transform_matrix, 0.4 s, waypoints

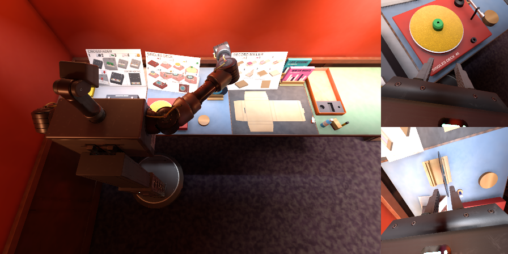R 564 -552 227, 3 0 -100, -100 -1 -3, 25. L 262 -53 139, 46 -45 -76, -71 -71 0, 52. Base. Camera -271 -370 1273, 41 1 -91, 1 -100 -1
right matrix: 0.006 -1.000 0.029 0.564 -1.000 -0.006 0.004 -0.552 -0.004 -0.029 -1.000 0.227; gripper: 0.025
left matrix: 0.539 -0.706 0.460 0.262 -0.541 -0.709 -0.453 -0.053 0.646 -0.005 -0.764 0.139; gripper: 0.052
base: 0.000 0.000 0.000

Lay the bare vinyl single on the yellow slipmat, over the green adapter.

right matrix: 0.006 -1.000 0.029 0.565 -1.000 -0.006 0.003 -0.554 -0.003 -0.029 -1.000 0.173
left matrix: 0.538 -0.705 0.461 0.262 -0.540 -0.709 -0.453 -0.053 0.647 -0.005 -0.763 0.139
